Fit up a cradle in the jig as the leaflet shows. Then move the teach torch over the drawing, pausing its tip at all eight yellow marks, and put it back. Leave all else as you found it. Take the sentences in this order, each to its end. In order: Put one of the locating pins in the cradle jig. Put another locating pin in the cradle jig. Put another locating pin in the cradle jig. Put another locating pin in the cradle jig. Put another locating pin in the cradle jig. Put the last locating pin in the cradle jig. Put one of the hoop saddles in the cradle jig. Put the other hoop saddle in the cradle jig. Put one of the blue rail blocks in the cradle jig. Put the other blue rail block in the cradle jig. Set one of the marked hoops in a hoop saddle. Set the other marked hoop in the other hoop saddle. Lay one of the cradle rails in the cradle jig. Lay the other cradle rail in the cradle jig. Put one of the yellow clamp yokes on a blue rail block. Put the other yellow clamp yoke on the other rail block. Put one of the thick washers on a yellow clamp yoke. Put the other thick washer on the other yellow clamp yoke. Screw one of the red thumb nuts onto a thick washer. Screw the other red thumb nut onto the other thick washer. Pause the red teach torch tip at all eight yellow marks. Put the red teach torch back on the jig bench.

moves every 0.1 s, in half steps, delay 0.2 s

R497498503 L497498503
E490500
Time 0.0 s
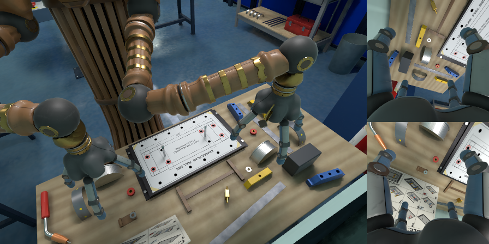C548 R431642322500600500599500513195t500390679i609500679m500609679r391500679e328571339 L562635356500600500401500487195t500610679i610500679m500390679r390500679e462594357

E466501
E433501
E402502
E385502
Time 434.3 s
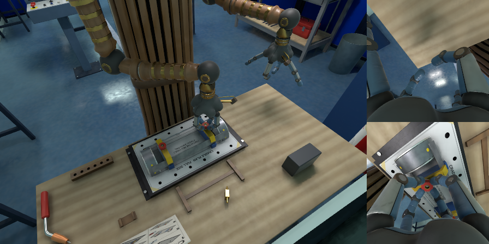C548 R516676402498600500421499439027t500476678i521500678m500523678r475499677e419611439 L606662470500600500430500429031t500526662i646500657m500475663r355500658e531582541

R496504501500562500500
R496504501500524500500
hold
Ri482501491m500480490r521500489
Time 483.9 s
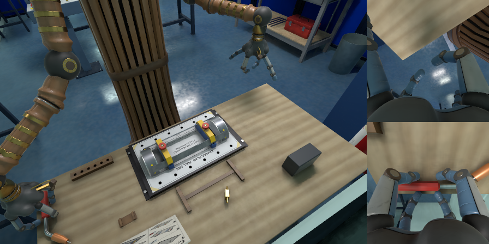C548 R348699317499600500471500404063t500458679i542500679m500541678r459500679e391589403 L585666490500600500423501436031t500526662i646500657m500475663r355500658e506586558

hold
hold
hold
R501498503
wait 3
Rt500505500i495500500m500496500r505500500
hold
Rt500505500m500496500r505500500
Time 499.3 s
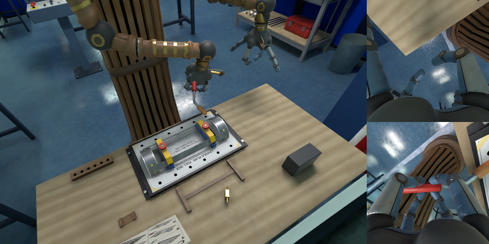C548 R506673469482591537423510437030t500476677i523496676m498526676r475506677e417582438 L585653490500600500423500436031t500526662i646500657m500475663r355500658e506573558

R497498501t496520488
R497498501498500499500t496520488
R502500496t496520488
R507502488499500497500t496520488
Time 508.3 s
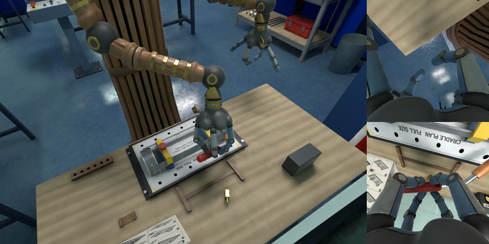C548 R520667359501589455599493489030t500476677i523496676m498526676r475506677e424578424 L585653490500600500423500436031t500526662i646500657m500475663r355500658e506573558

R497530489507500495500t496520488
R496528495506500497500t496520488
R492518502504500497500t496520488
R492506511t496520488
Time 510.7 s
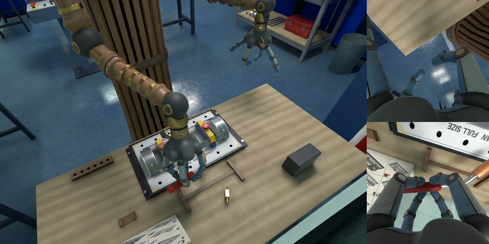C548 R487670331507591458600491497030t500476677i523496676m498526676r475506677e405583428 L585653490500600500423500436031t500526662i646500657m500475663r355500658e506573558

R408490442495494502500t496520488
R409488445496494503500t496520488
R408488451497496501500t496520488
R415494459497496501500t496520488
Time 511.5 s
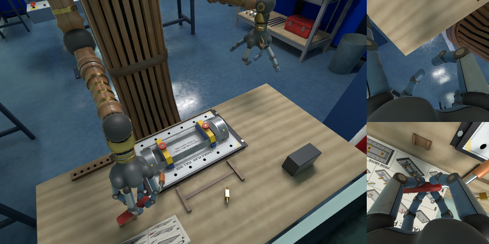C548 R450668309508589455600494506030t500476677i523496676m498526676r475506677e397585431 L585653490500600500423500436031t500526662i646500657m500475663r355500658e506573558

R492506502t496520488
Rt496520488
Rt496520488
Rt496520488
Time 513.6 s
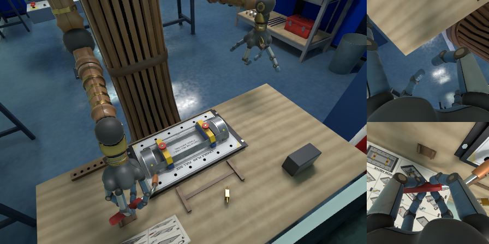C548 R446670311508589455600494506030t500476677i523496676m498526676r475506677e396585435 L585653490500600500423500436031t500526662i646500657m500475663r355500658e506573558

R490470519t496520488
R488476523t496520488
R489488521t496520488
R491502518t496520488
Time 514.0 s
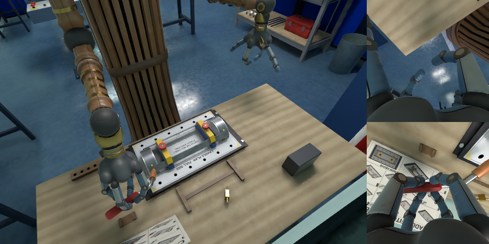C548 R444664314508589455600494506030t500476677i523496676m498526676r475506677e395586439 L585653490500600500423500436031t500526662i646500657m500475663r355500658e506573558

R493506510t496520488
R495502504t496520488
Rt496520488
Rt496520488
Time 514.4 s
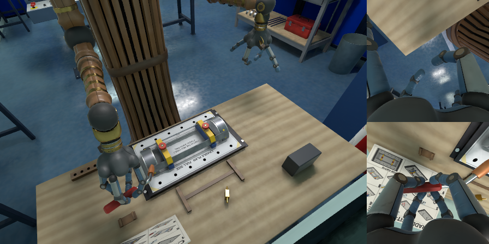C548 R443664318508589455600494506030t500476677i523496676m498526676r475506677e394586443 L585653490500600500423500436031t500526662i646500657m500475663r355500658e506573558

Rt496520488
Rt496520488
Rt496520488
R499486497t496520488
R502470492t496520488
R491462486504504497500t496520488
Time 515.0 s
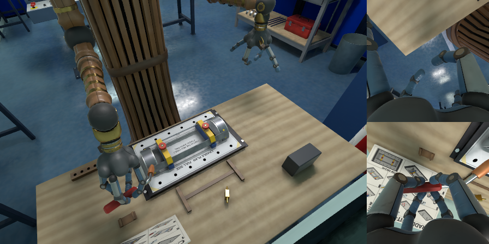C548 R443663318508589455600494506030t500476677i523496676m498526676r475506677e394586443 L585653490500600500423500436031t500526662i646500657m500475663r355500658e506573558

R475464482506510494500t496520488
R448484486507520490500t496520488
R421510495511532488500t496520488
R410526500513538484500t496520488
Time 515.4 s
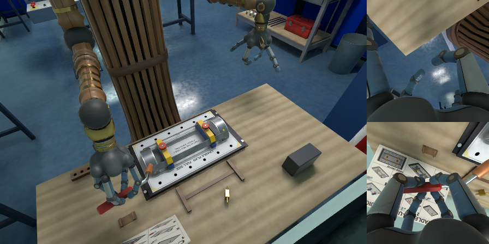C548 R437657314508590458599490497030t500476677i523496676m498526676r475506677e394586441 L585653490500600500423500436031t500526662i646500657m500475663r355500658e506573558

R410528500515542485500t496520488
R414526500515544485500t496520488
R419526500515544485500t496520488
R424526503514544487500t496520488
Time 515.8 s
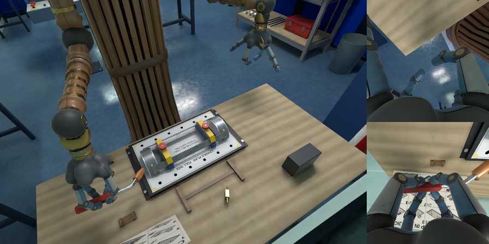C548 R418663314506594465592481465030t500476677i523496676m498526676r475506677e392586440 L585653490500600500423500436031t500526662i646500657m500475663r355500658e506573558

R426524506515544490500t496520488
R426524506515544490500t496520488
R426522506513546489500t496520488
R427522505514546491500t496520488
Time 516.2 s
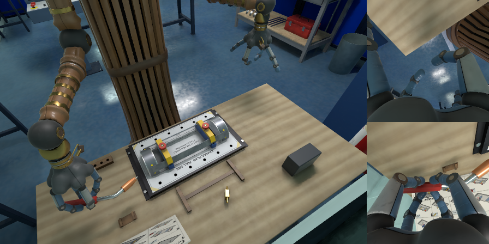C548 R402669315505596474572478434030t500476677i523496676m498526676r475506677e391585436 L585653490500600500423500436031t500526662i646500657m500475663r355500658e506573558

R428524503513546493500t496520488
R429524501513546493500t496520488
R429522501513546493500t496520488
R428522503514546496500t496520488
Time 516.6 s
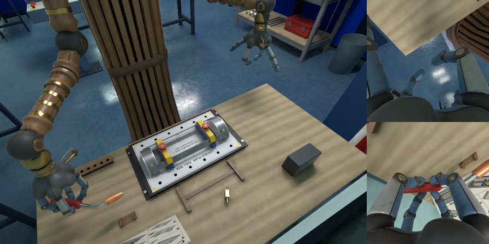C548 R386675316503598482542482411030t500476677i523496676m498526676r475506677e390584430 L585653490500600500423500436031t500526662i646500657m500475663r355500658e506573558

R426524504513546498500t496520488
R419524503511546497500t496520488
R415526502513546498500t496520488
R414526504512544499500t496520488
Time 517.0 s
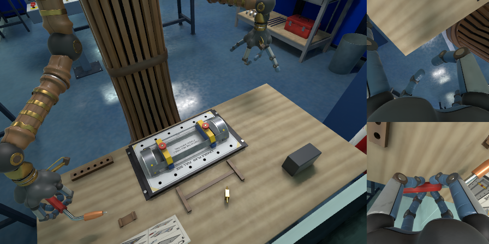C548 R369682316502600491507491401030t500476677i523496676m498526676r475506677e388582420 L585653490500600500423500436031t500526662i646500657m500475663r355500658e506573558

R415528507509540500500t496520488
R431534506508532502500t496520488
R453538502505524503500t496520488
R474536502504514502500t496520488
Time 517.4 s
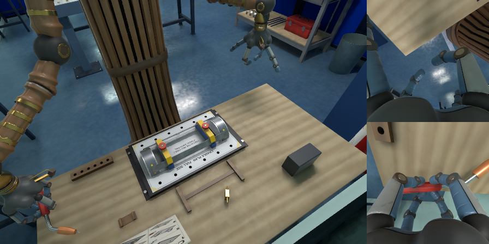C548 R353688317501600498479498402030t500476677i523496676m498526676r475506677e384580411 L585653490500600500423500436031t500526662i646500657m500475663r355500658e506573558

R490530502t496520488
R499516502t496520488
R501504503497500501500t496520488
Rt496520488
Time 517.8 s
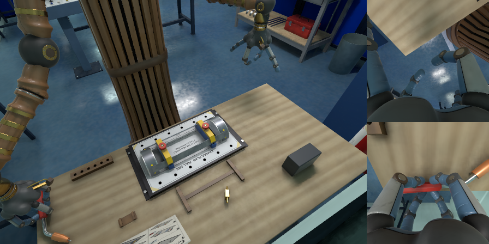C548 R348697317500600501471501404030t500476677i523496676m498526676r475506677e380575401 L585653490500600500423501436031t500526662i646500657m500475663r355500658e506573558

Rt496520488
Rt496520488
Rt496520488
Rt496520488
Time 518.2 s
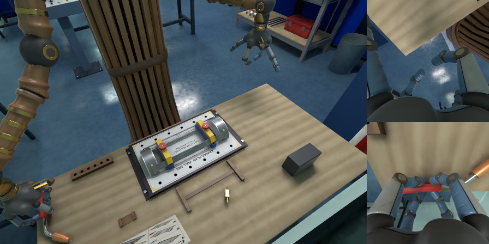C548 R348697317500600500471500404030t500476677i523496676m498526676r475506677e380575402 L585653490500600500423501436031t500526662i646500657m500475663r355500658e506573558

R502496501t496520488
Rt496520488
Rt496520488
Rt496520488
Rt496520488
R501498503t496520488
R501502503t496520488
R499506502t496520488
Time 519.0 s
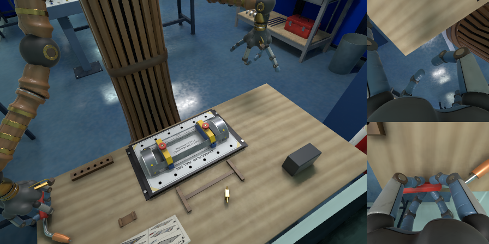C548 R348697317500600500471500404030t500476677i523496676m498526676r475506677e380576402 L585653490500600500423501436031t500526662i646500657m500475663r355500658e506573558

R499506502t496520488
R499506502t496520488
R499506502t496520488
R499506502t496520488
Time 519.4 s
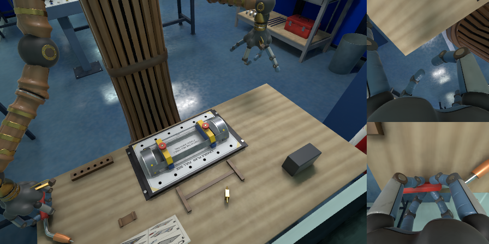C548 R349698317500600500471500404030t500476677i523496676m498526676r475506677e380575401 L585653490500600500423501436031t500526662i646500657m500475663r355500658e506573558

Rt496520488m518472481
R499496502t496520488
Rt496520488
Rt496520488
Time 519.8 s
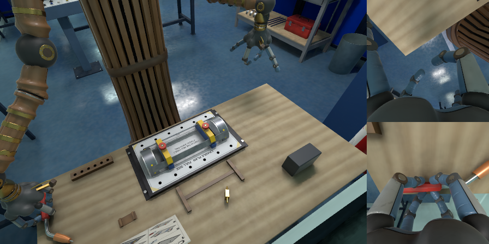C548 R348700317500600500471500404030t500476677i523496676m498525676r475506677e379574400 L585653490500600500423501436031t500526662i646500657m500475663r355500658e506573558

Rt496520488
Rt496520488
Rt496520488
Rt497519489i475518484m516472482r530481481
R500500504t498509495i487508493m505486493r516491492
Rt500499500i500500501m500499500r501500500
Ri501501500m501501500r499500500
Rt500499500i502501500m501502500r499499500
Rt500498500i502502500m501502500r498498500
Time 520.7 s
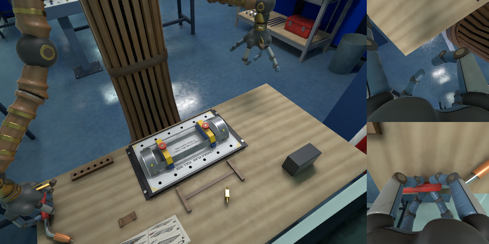C548 R348699317500600500471500404033t500474678i524494677m497527677r473507678e379575400 L585653490500600500423501436031t500526662i646500657m500475663r355500658e506573558

Rt500497500i504502500m501503500r497498500
Rt500489500i513504501m503512501r489495500
Rt500487501i518505502m503517502r484495501
Ri513503502m502511502r487495501
Ri506501501m501503501r495497501
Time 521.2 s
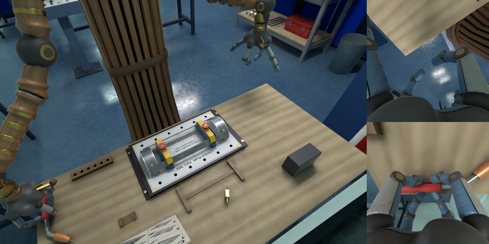C548 R348700318500600500471500404049t500466678i532497677m499535677r467504678e379575400 L585653490500600500423501436031t500526662i646500657m500475663r355500658e506573558

hold
R499498502
R500482500i500501500
R498458499
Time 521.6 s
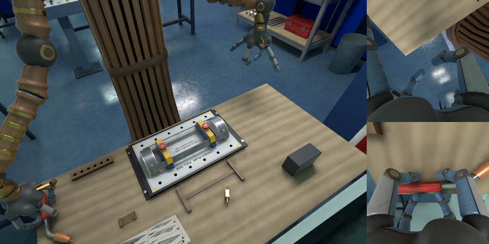C548 R348700317500600500471500404062t500459679i541499678m500541679r458500679e379575400 L585653490500600500423501436031t500526662i646500657m500475663r355500658e506573558

R497438501
R500426504
R500424504
R498430504
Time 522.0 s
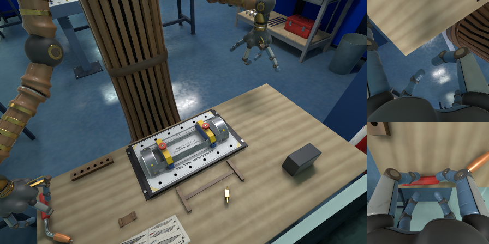C548 R348687317500600500471499404062t500459679i541500678m500541679r458500679e382578408 L585653490500600500423501436031t500526662i646500657m500475663r355500658e506573558

R498452504
R499480502
hold
hold
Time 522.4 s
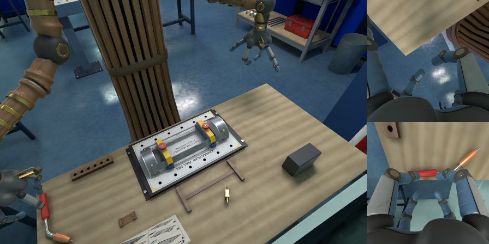C548 R348677318500600500471499404062t500459679i541500678m500541679r458500679e383580412 L585653490500600500423500436031t500526662i646500657m500475663r355500658e506573558

R499498502
hold
hold
hold
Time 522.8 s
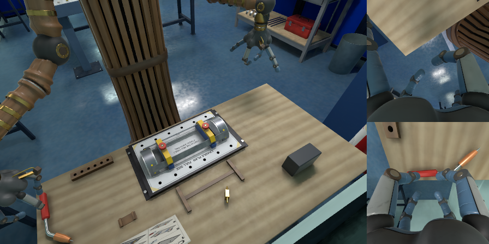C548 R348677318500600500471500404062t500459679i541500678m500541679r458500679e383580412 L585653490500600500423501436031t500526662i646500657m500475663r355500658e506573558

hold
hold
hold
hold
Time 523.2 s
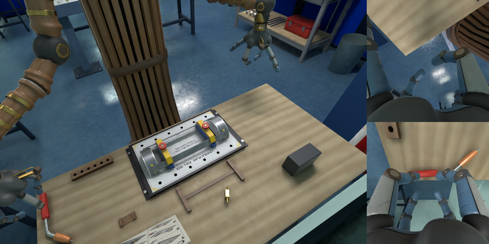C548 R348677318500600500471500404062t500459679i541500678m500541679r458500679e383580412 L585653490500600500423501436031t500526662i646500657m500475663r355500658e506573558

hold
hold
hold
hold
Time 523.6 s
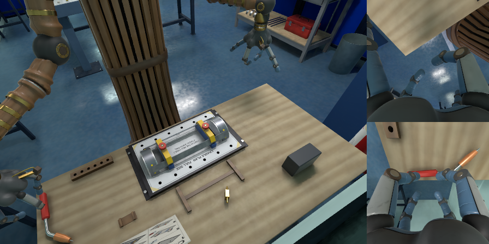C548 R348677318500600500471500404062t500459679i541500678m500541679r458500679e383580412 L585653490500600500423501436031t500526662i646500657m500475663r355500658e506573558

done
